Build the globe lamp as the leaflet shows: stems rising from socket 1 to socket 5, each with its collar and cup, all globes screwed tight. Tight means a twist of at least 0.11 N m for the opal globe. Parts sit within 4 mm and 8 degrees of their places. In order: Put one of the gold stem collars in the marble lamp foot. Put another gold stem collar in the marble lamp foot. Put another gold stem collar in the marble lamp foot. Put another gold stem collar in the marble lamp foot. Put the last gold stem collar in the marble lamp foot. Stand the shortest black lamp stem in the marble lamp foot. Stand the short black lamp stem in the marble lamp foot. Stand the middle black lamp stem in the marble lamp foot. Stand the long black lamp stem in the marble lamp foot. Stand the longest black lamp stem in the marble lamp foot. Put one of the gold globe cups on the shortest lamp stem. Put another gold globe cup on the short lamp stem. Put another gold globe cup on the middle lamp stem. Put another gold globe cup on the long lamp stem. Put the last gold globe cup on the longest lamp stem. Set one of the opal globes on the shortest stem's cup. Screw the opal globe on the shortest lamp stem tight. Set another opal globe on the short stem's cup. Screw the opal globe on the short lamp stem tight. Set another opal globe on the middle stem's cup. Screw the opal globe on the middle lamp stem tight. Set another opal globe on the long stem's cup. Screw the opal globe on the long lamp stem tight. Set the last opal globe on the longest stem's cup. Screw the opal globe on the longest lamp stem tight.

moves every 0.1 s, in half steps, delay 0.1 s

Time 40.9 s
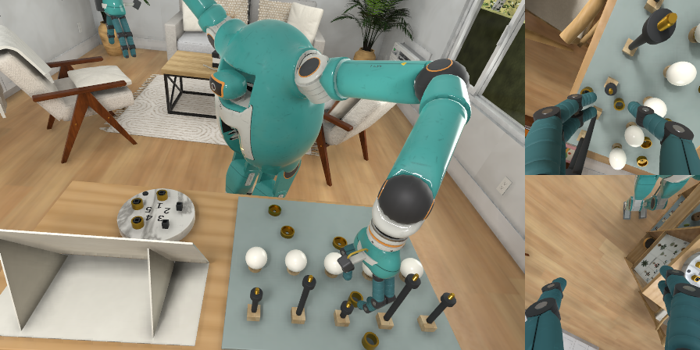C538 R394578504500600499566499425126t500425646i512574647m488574647e415521576 L561629331500600501463499593043t500530645i512470646m488470646e592549395

L541568456497524500500e474538470
L522562477499514499500
L505548490499506499500
L501530499499502499500
hold
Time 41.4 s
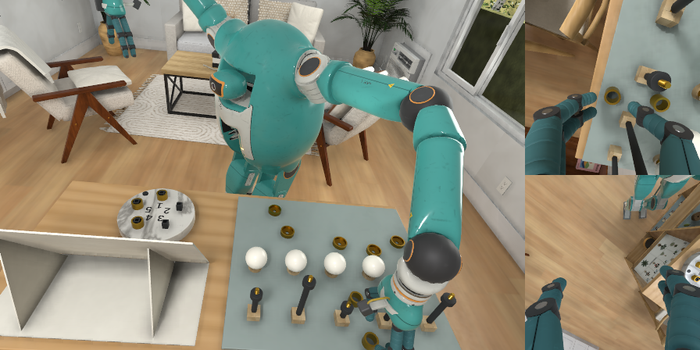C538 R394578503500600499566499425126t500425646i512574647m488574647e415521576 L571644320500600501479499598043t500530645i512470646m488470646e586559388

L499500501
hold
L500502500
L500516503
L498532504
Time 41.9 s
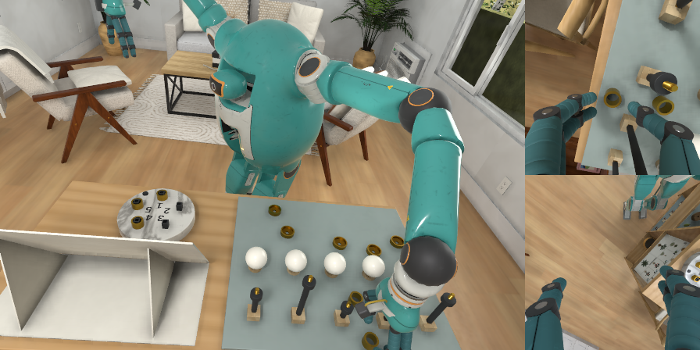C538 R394578504500600499566499425126t500425646i512574647m488574647e415521576 L571647320500600500480500598043t500530645i512470646m488470646e586559387

L497534503
L499526501
L500514500
hold
L501500501500502500500
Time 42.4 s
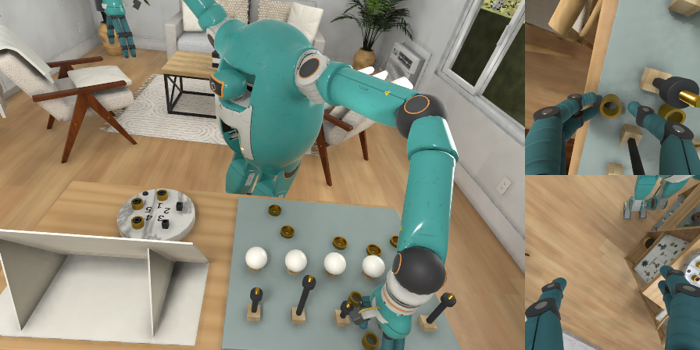C538 R394578503500600499566499425126t500425646i512574647m488574647e415521576 L570654321500600500480500598043t500530645i512470646m488470646e585562386

hold
L500500500
Lt500497500i500503500m500504500
Lt500489500i500511500m500512500
hold
Lt500489500i500511500m500511500
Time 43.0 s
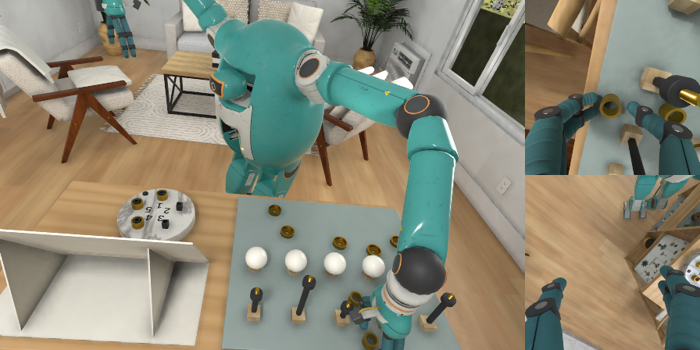C538 R394578504500600499566499425126t500425646i512574647m488574647e415521576 L570654321500600500481500598041t500529645i512471646m488472646e585562386

Lt500498500i500502500m500502500
Lt500494498i500504499m500505498
Lt500488495i500508497m500510496
Lt500485493i500511496m500513495
L500496500t500486494
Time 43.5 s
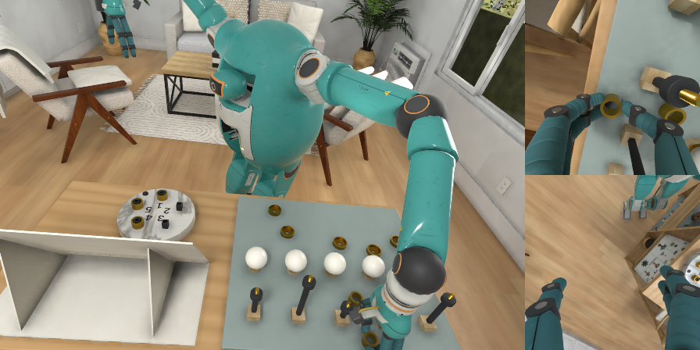C538 R394578504500600499566499425126t500425646i512574647m488574647e415521576 L570654321500600500481500598021t500519645i512482646m488480646e585562386

L500476500t500487495i500509497m500512496
L499450501t500491497i500507498m500510497
L493426507
L482416519500498500500
L463420540t500490497
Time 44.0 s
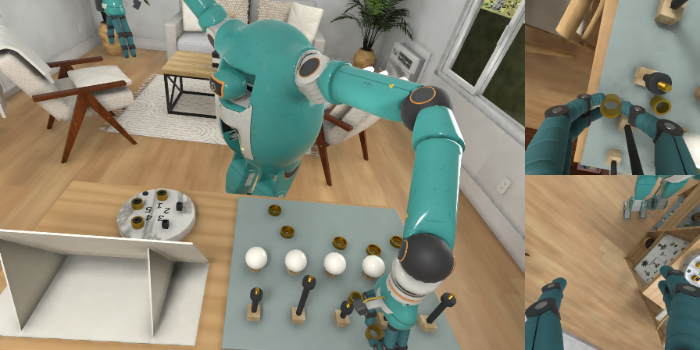C538 R394578503500600499566499425126t500425646i512574647m488574647e415521576 L570644322500600500481500598020t500519644i512482646m488481646e587557389

L444432558
L434446570501498501500t500489497m500511497
L425458578t500487495i500508497m500512496
L421470583500498500500t500485495i500510497m500513496
L421478583501498499500t500485494m500514495
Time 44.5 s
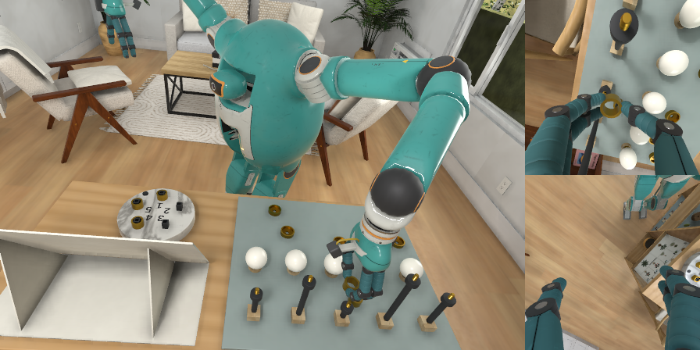C538 R394578504500600499566499425126t500425646i512574647m488574647e415521576 L554627338500600499479501598020t500519645i512482646m488481646e594546398

L418480582503498500500t500488495i500508497m500512496
L417484578501498501500t500486495i500510497m500513496
L414488578501498501500t500485494m500514495
L413492577501498501500t500488495i500508497m500512496
L409496572501498501500t500490496i500506498m500510497
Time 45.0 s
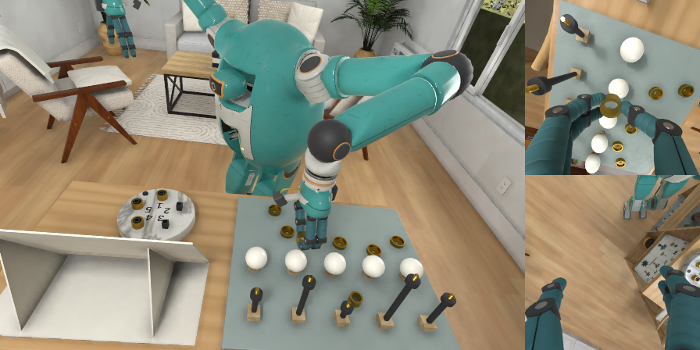C538 R394578504500600499566499425126t500425646i512574647m488574647e415521576 L534622358500600499477501597020t500518645i512482646m488481646e593545398

L406502569503498500500
L403506566503496500500e437536447
L399510562e422536447
L398514558
L398520555500498500500
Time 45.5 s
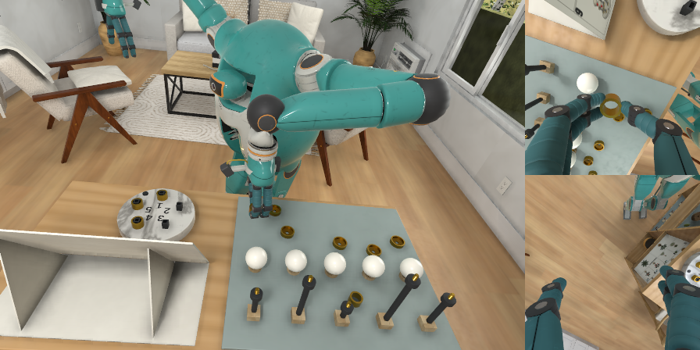C538 R394578503500600499566499425126t500425646i512574647m488574647e415521576 L508622378500600500475500597020t500518645i512482646m488481646e579554385

L397524548
L395528546501498501500
L397532545
L398536544500498500500
L407538538i500507498m500511497e397532501
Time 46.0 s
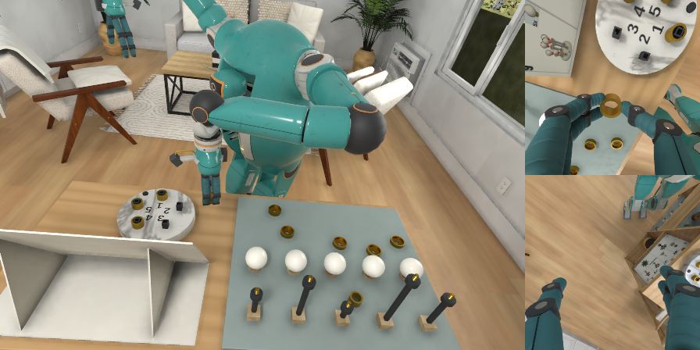C538 R394578503500600499566499425126t500425646i512574647m488574647e415521576 L476629393500600500474500596020t500518645i512482646m488481646e549567375

L418540536499498501500t500488495i500509497m500512496e412526509
L444538525t500486494i500510496m500514495
L468534513t500485494i500511496
L486522505
L496506501t500488495i500508497m500512496
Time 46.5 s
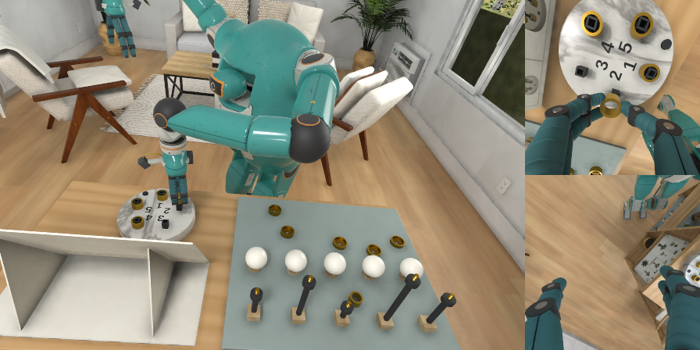C538 R394578504500600499566499425126t500425646i512574647m488574647e415521576 L457640401500600500472500596019t500518645i512482646m488481646e527575377

Lt500491496i500506498m500510496
hold
hold
L501502501m500509497
L501506504499498499500
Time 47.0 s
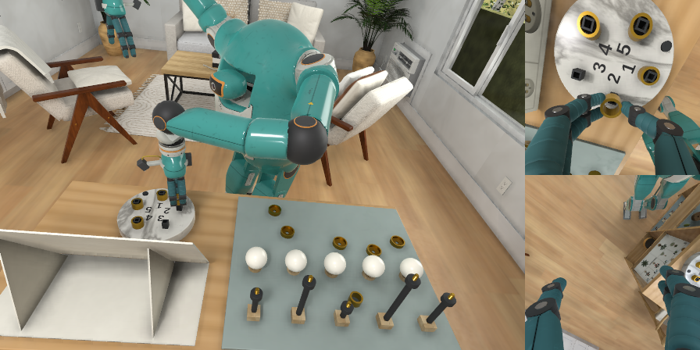C538 R394578504500600499566499425126t500425646i512574647m488574647e415521576 L457641401500600500472500596020t500519645i512482646m488481646e527575377

L501508504497498497500
L500506506497500497500
L500508503
L501510501
L500510500
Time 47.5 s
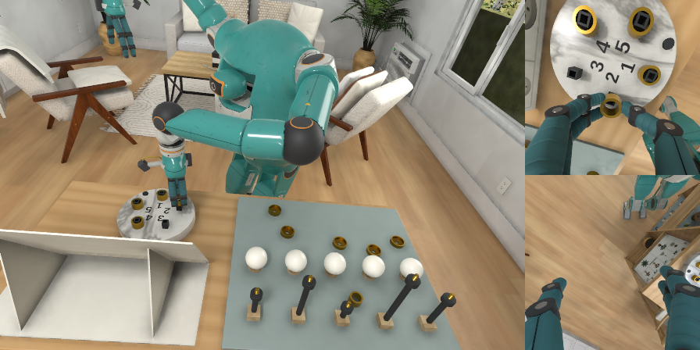C538 R394578504500600499566499425126t500425646i512574647m488574647e415521576 L457643402502600498472502596020t500519644i512482646m488481646e526576378

L500508500
L500510500
L500510500
L500510500
L500510500
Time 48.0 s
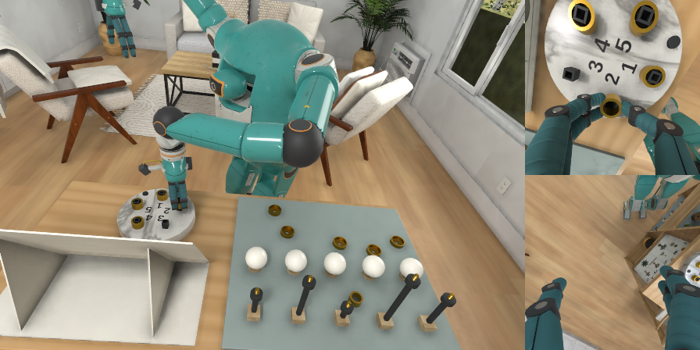C538 R394578504500600499566499425126t500425646i512574647m488574647e415521576 L457645402502600498471502596020t500519644i512482646m488481646e525578378

L500510500
L500508500
L500508500
L500508500
L500506500
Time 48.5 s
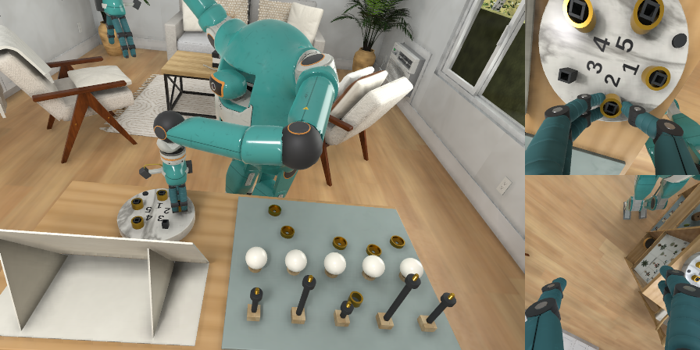C538 R394578504500600499566499425126t500425646i512574647m488574647e415521576 L457648402502600498472502596020t500519644i512482646m488481646e525579378

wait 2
L500500500t500495499i500503500m500505499
Lt500500501i500501500m500501500
L500498500t500502500i500499500m500499500
L500492500t500503500i500497500m500497500
L503472500500498500500t500503499i500496499m500496499
L511454495500494500500t500508500i500491500m500491500
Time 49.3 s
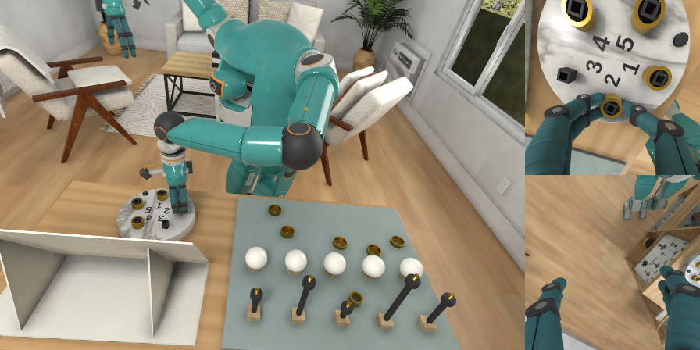C538 R394578503500600499566499425126t500425646i512574647m488574647e415521576 L457648402502600498472502596024t500521645i512481646m488480646e525579378

L536448480500486500500t500508500i500491500
L563448465501476499500i500492501
L585454453500470500500t500504501
L598462446500466500500m500498500
L605468445501464499500
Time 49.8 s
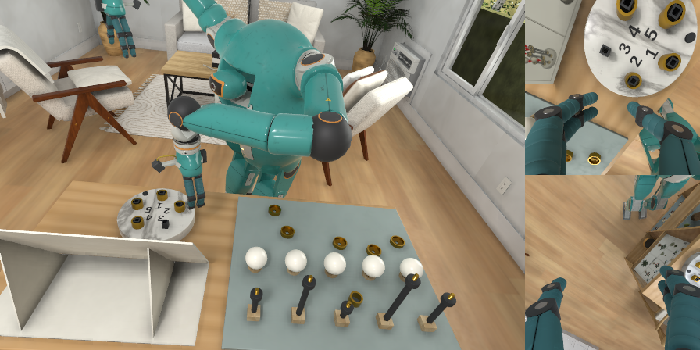C538 R394578504500600499566499425126t500425646i512574647m488574647e415521576 L467636397502600499458502591041t500529645i512472646m488471646e540570375

L606472444501464499500
L604480444500464500500
L606484441500464500500
L609488441500464500500
L608494442500464500500
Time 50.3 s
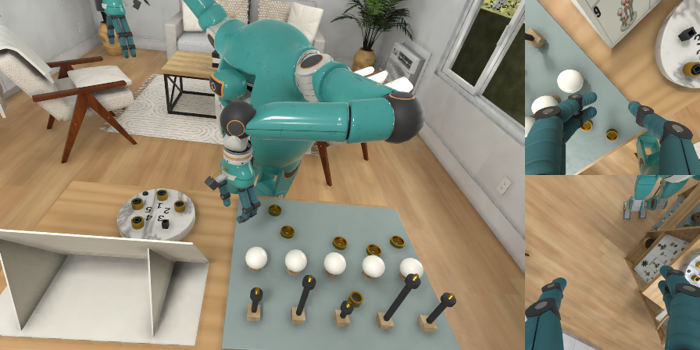C538 R394578504500600499566499425126t500425646i512574647m488574647e415521576 L499628380502600499428502569044t500531646i512470647m488470646e572559381

L606500444500464500500
L606504441500464500500
L608508440500464500500
L606514441500464500500
L606520444500464500500
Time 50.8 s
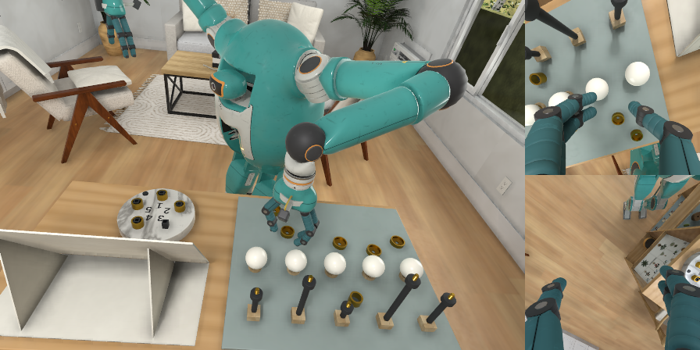C538 R394578504500600499566499425126t500425646i512574647m488574647e415521576 L529628363501600500408501540044t500531646i512470647m488470646e592547396

L606524444500464500500
L604528444499464499500e516496517
L598534446497466500500
L585544453499470501500
L569550465500476500500
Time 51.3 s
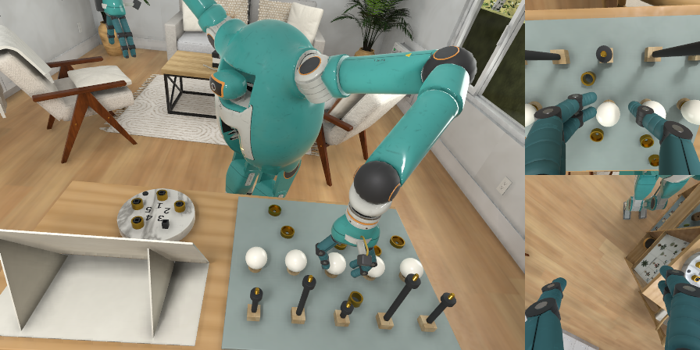C538 R394578504500600499566499425126t500425646i512574647m488574647e415522576 L558635348500600500400500506044t500531646i512470647m488470646e597543402

L540550479499486499500
L516544491499492499500
L501526499
L500508500
hold
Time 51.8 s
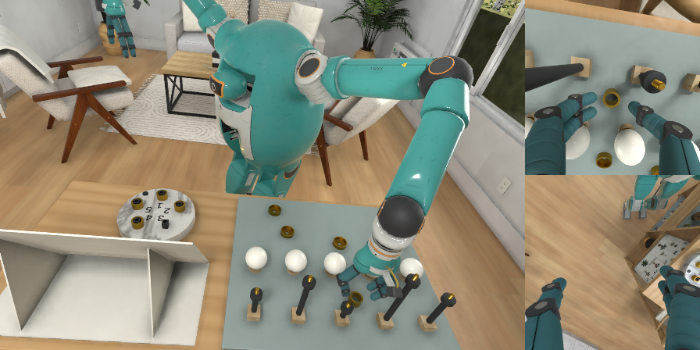C538 R394578503500600499566499425126t500425646i512574647m488574647e415521576 L568647343500600500400500493044t500531646i512470647m488470646e595547398

hold
L499516501
L500532503
L501534501
L500526500499500501500
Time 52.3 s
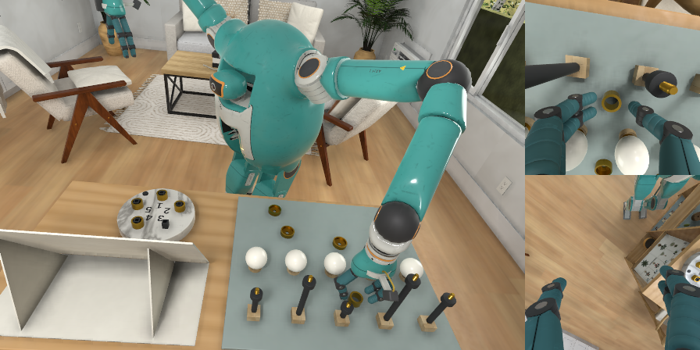C538 R394578504500600499566499425126t500425646i512574647m488574647e415521576 L568651343501600500400501493044t500531646i512470647m488470646e595548397

L499516501
hold
hold
hold
L501498499t500491500i500508500m500508500
L501496499t500487500i500512500m500512500
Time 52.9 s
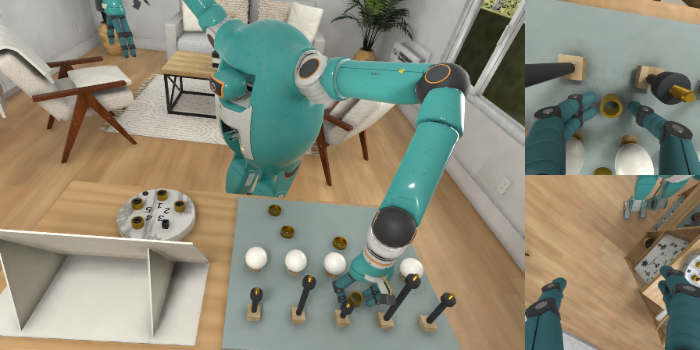C538 R394578504500600499566499425126t500425646i512574647m488574647e415521576 L568654343500600500400500493044t500531646i512470647m488470646e594550396

Lt500487500i500512500m500512500
Lt500494500i500505500m500506500
Li500502500m500505500
Lt500495498i500503499m500503499
Lt500488495i500508497m500508497
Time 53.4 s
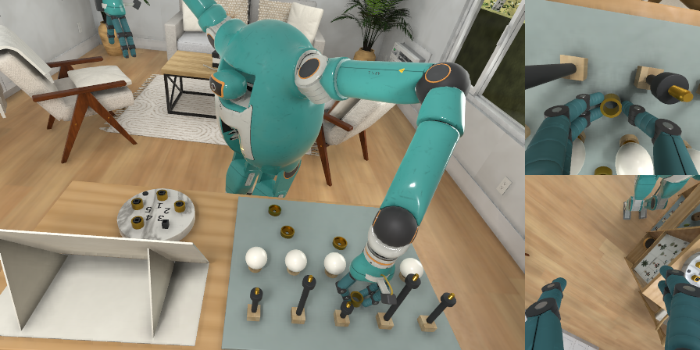C538 R394578504500600499566499425126t500425646i512574647m488574647e415521576 L568653343500600500400500493023t500520646i512480647m488480647e594549396

L500496500t500483493i500512496m500511496
L500474500t500487495i500509497m500509497
L497448500i500509497
L486432505500502500500m500510497
L467428515500504500500
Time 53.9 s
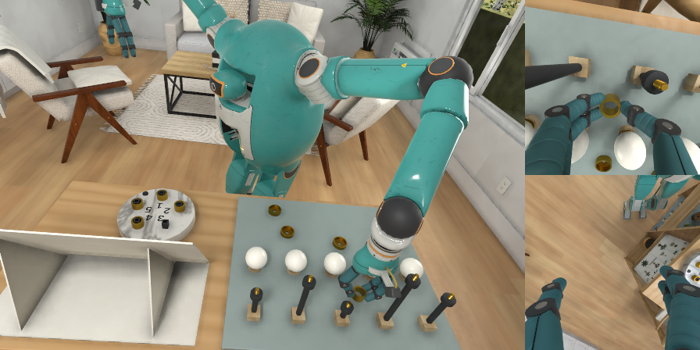C538 R394578503500600499566499425126t500425646i512574647m488574647e415521576 L568646343500600500400500493020t500518645i512481646m488481647e595547398

L437434524500508500500
L411444531501514499500t500487495i500510497
L396456535501516499500m500511496
L388466539500516500500
L387472540501516501500i500511497
